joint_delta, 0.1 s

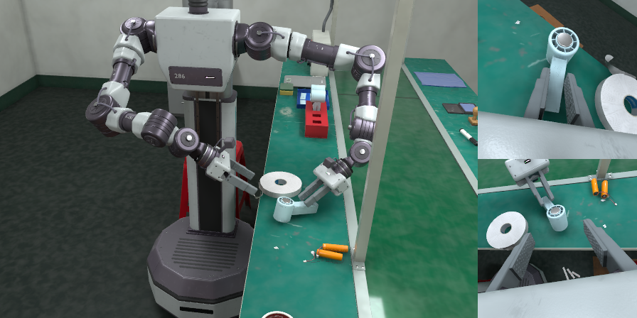R joints 62 4 -69 79 -54 1 -134, 471 233 878, -12 82 -56, 98 18 6, 83. L joints 40 84 -84 93 -7 37 -131, 423 382 794, 43 -72 -54, -86 -52 0, 24. Torso joints 681. Camera 1569 338 1562, -87 -11 -48, -13 99 1

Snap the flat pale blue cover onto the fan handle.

R501498499494500503498500 L494489497486504502498476
